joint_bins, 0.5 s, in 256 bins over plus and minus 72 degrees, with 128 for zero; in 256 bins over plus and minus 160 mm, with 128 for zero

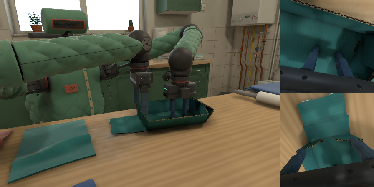R joints 103 31 -86 116 -76 95 -154, 625 0 72, 1 -1 -100, -86 51 -1, 109. L joints 119 40 -114 113 -72 78 -143, 699 132 15, 0 0 -100, 49 87 0, 40. Torso joints 453. Base. Camera 1061 -416 295, -69 66 -29, 70 72 -3

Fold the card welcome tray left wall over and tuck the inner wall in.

126 126 127 127 126 126 129 139 132 128 132 126 133 134 124 92 131 128 128 128
